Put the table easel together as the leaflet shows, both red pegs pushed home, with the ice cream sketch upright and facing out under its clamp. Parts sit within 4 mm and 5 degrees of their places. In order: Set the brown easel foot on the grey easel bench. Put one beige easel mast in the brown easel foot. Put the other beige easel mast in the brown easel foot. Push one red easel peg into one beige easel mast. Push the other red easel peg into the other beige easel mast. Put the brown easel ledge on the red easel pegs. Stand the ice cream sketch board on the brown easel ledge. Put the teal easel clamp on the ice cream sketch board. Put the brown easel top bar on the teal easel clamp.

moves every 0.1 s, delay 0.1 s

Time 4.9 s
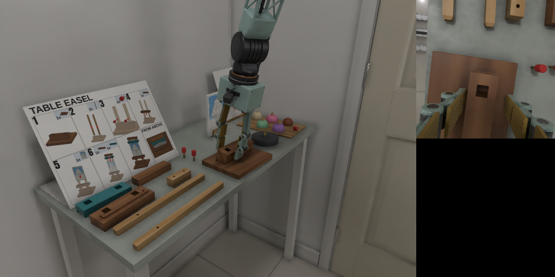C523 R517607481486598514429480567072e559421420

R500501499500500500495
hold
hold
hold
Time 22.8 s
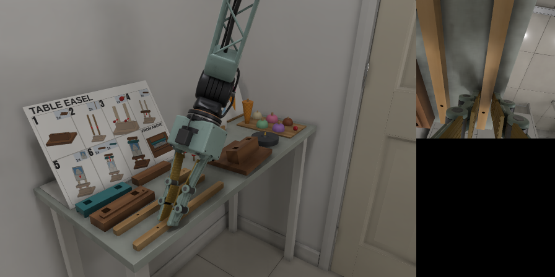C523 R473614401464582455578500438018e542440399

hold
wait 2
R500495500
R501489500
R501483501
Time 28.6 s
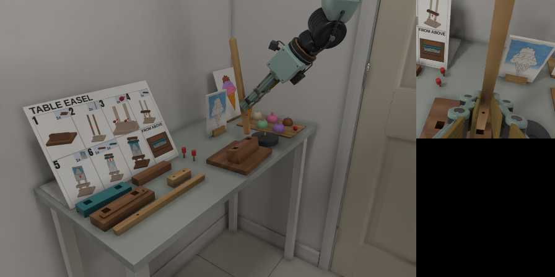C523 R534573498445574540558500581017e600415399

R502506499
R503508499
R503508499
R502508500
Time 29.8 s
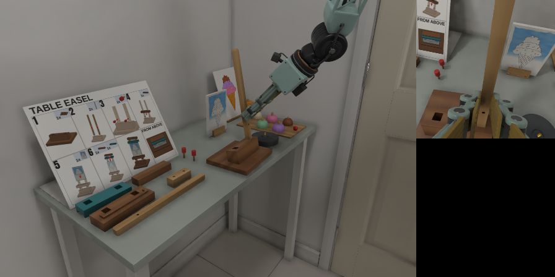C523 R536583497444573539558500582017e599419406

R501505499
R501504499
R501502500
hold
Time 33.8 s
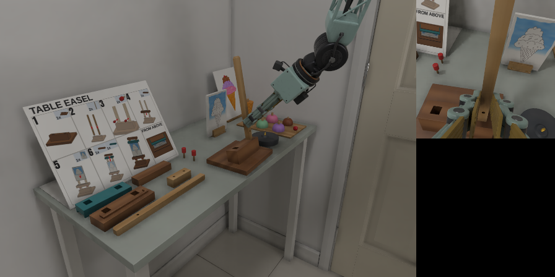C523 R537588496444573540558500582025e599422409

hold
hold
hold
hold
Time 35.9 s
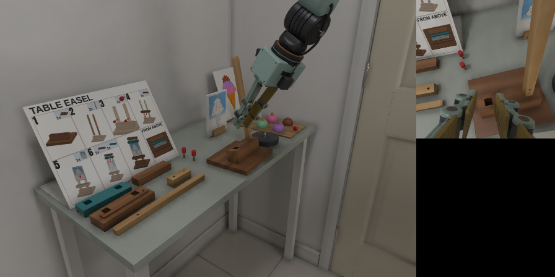C523 R526580474459587527581521555032e590411389

R483503486491507499503
R484503486490507499495
R482502484490509499500
R481503482489510499500
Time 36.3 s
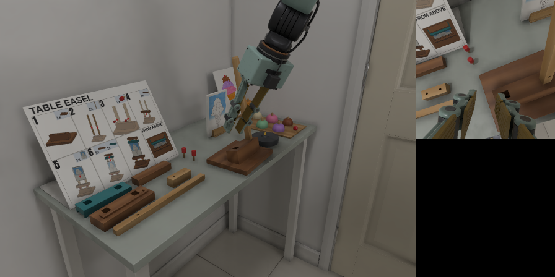C523 R518582467464591518588526541035e583412387

R478504480488510498500
R476506479487511498500
R474507478486511499500
R476506478486511499500
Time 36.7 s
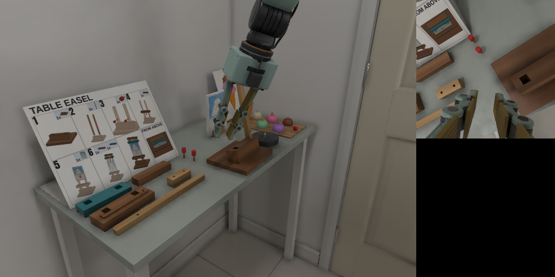C523 R508584458469595508593529521031e576414387

R477504478486512499503
R476504477487512499503
R476505478487511499503
R475504478486511500495
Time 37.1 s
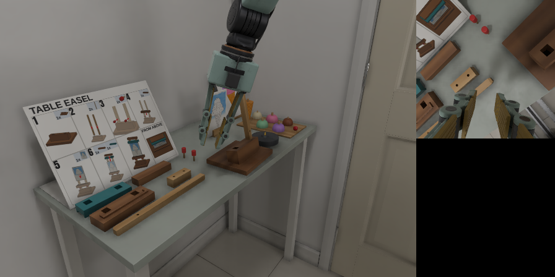C523 R499585450472596496596528501033e570417388

R476504479486511500500
R476504479486511500500
R476504478486512500500
R477504478486512499500
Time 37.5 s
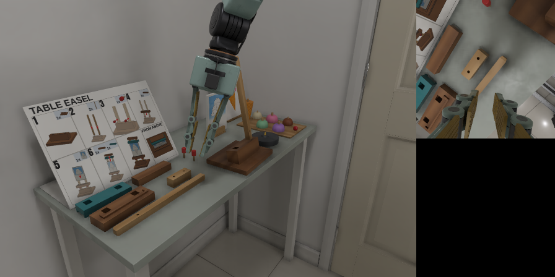C523 R489587441472595483595524479028e563422391

R476504478486511500500
R474504479486511500503
R475505479486512500500
R475505478486512500500
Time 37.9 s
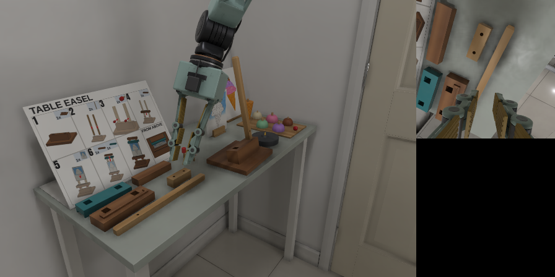C523 R478589431471591470590515459028e556427394

R475507478486512500495
R473511478487512500500
R476516480489509501500
R481521483493506501500
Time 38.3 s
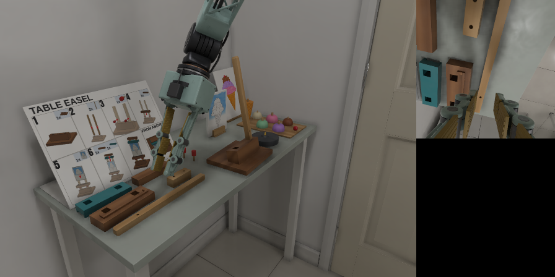C523 R466593421466584458580502440026e547435398

R488522488496503502500
R492518491
R496514495
R497510496500501501500
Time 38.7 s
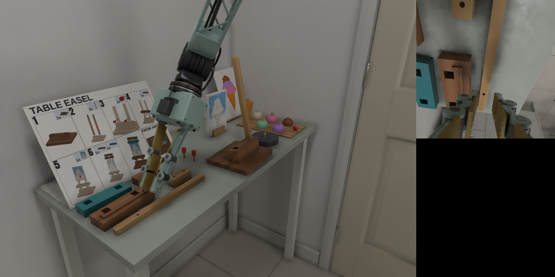C523 R461601416464582455578499438026e543440400

R499506498
hold
hold
R500501501
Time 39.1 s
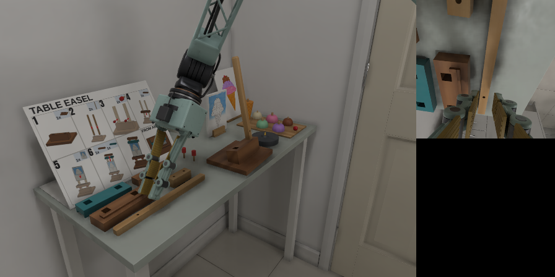C523 R460604415464581455578500437026e541441400

R500503500
R500505499
R499507499
R498510499
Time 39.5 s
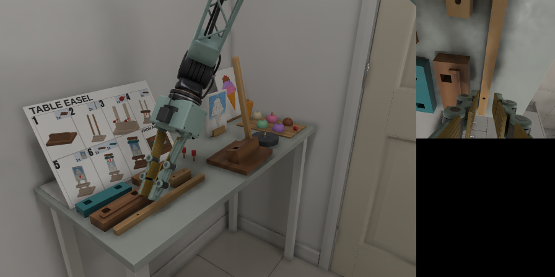C523 R460605415463581455578500437026e541442401

R498513498
R498514498
R498512499
R498510499
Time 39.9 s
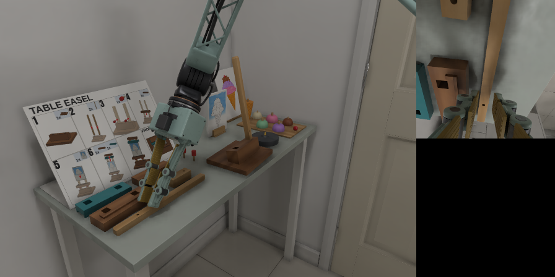C523 R460610414464581455578500437026e538445402

R498508498
R499507499
hold
R500501500
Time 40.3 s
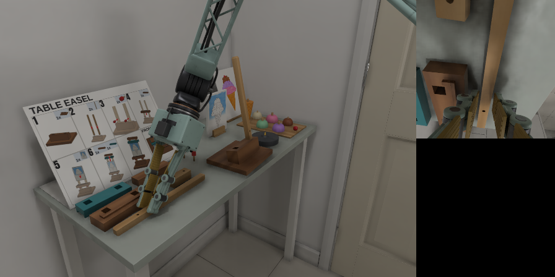C523 R459614414463581455578500437026e537447404

hold
hold
R500500500500500500474
hold
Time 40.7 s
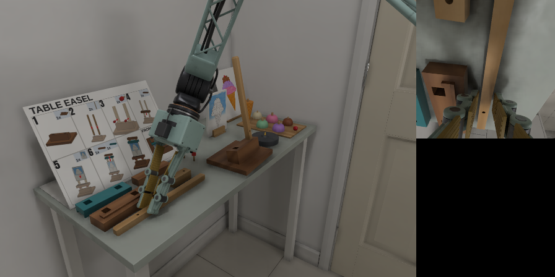C523 R459614414463581455578500437026e537447404

hold
hold
hold
hold
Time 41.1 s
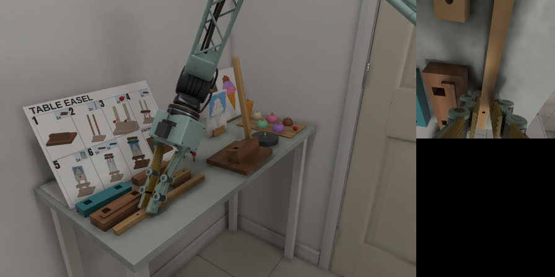C523 R459614414463581455578500437017e537448404

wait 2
R500495500
R500490500
R501484500
R500479500
R501472501
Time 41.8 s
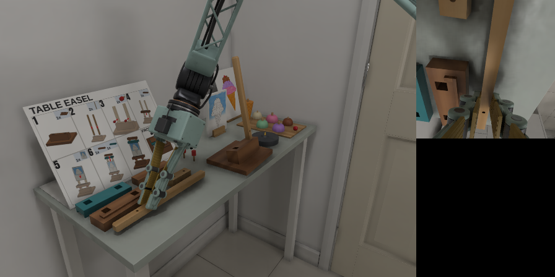C523 R459609413463581455578500437017e539443401

R501468502501499500500
R505467506503496501500
R509468510506493502500
R514473516508491503500
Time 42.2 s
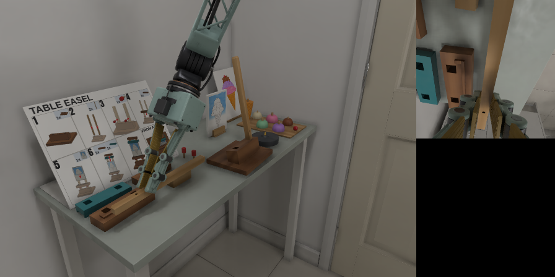C523 R460597415463582457579503439017e544437397

R517478519510490503500
R520483521512489503500
R520486520512489503500
R520488520512489503500
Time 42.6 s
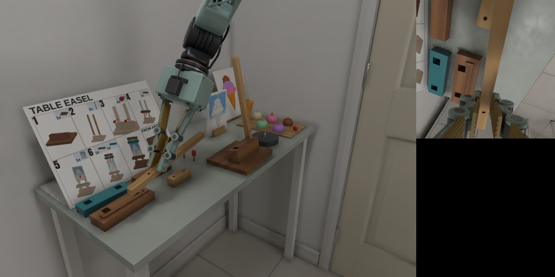C523 R467587422464586464586515452017e552428393

R520490521513489503500
R520490520513489503500
R520491519513489503500
R519490519513489503500
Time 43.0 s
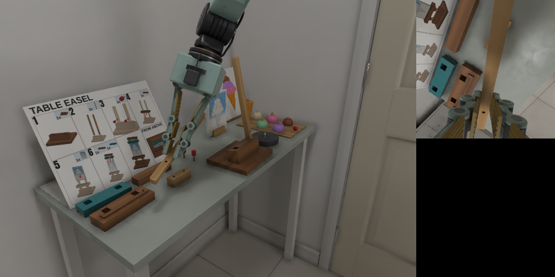C523 R477582432464590475592530473017e562421389

R519490519513489503500
R519489520512489503500
R519489521513489503500
R519490520513490502500
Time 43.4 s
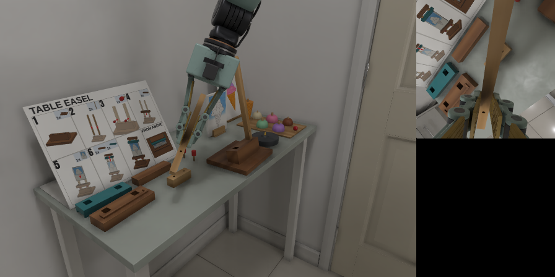C523 R485577440462591485592538496017e570416386

R517491518513490502500
R517492518514490501500
R517492517514490501500
R516492517514490501500
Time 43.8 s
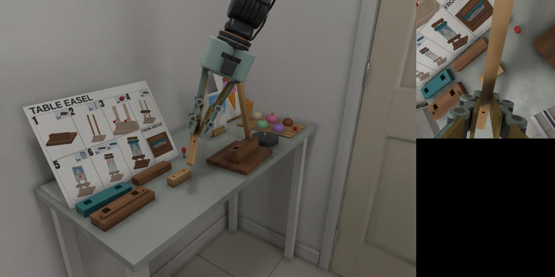C523 R493573448460591497590540518017e576412383

R515492517513491501500
R515492517513491501500
R516492516514490501500
R515492516515490501500
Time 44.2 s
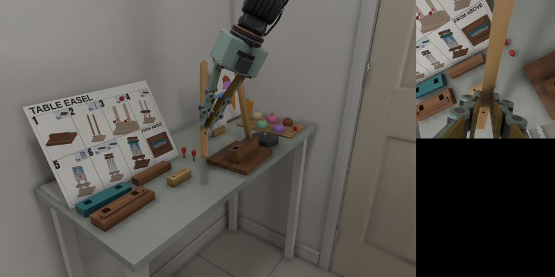C523 R500570456457590508584537539017e582409380

R515492516514491500500
R513494515514492500500
R513495514513492500500
R513495513513493500500
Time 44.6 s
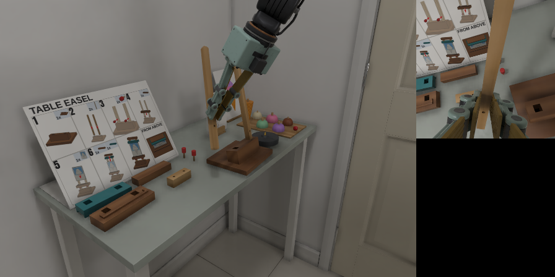C523 R505568461454587519578529556017e585407378

R512495512511493500500
R510496511511493500500
R510497511510493500500
R511497511510494500500
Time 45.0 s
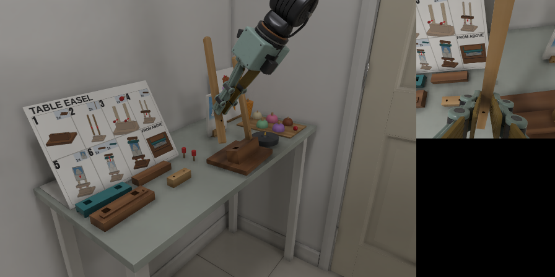C523 R510565467451583528571518568017e589405377

R511497512510494500500
R510500512510494501500
R511502514510494501500
R511505514509494500500
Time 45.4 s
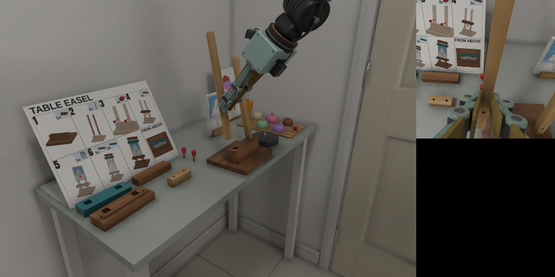C523 R515565472448578535564508576017e592405378

R511512512507496500500
R509517511504498500500
R506515508
R504512504
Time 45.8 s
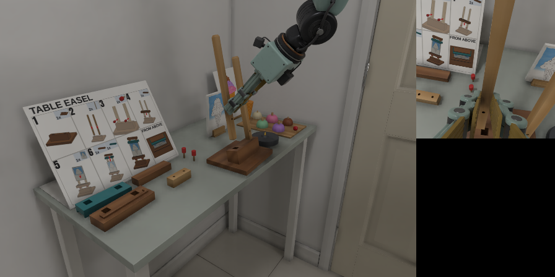C523 R519570477445574539559501581017e593408385

R503509503
R502506502
hold
R500500499501500500500
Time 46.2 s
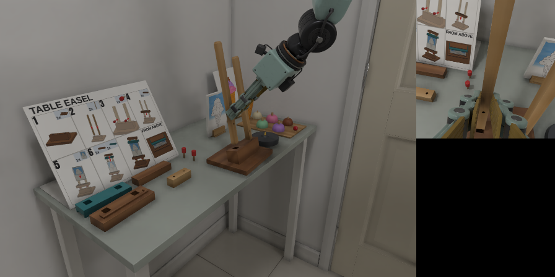C523 R521574479445574539559501581017e592411390

hold
R500500500
hold
R500501500
R500502500
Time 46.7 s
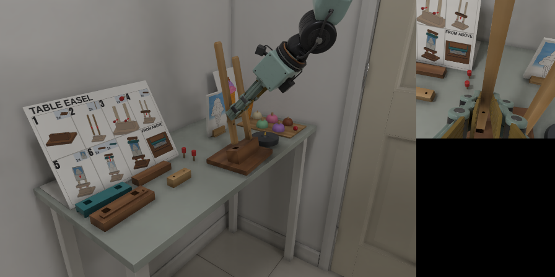C523 R521574479445574540559500581017e592411390

R501504499
R502506499
R502508499
R501508498
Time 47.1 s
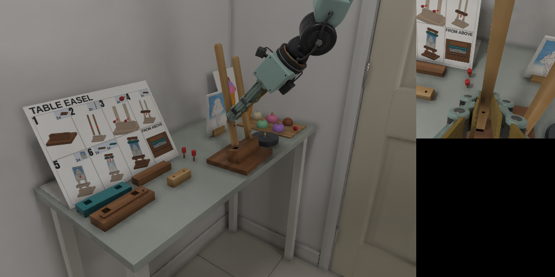C523 R521576478445574540559500581017e591412391

R501508498
R501508498
R502509499
R502509498
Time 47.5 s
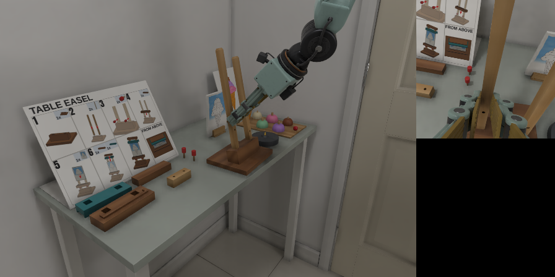C523 R522580478445573540559500581017e590414394

R502509498
R502509498
R502508498
R502508498
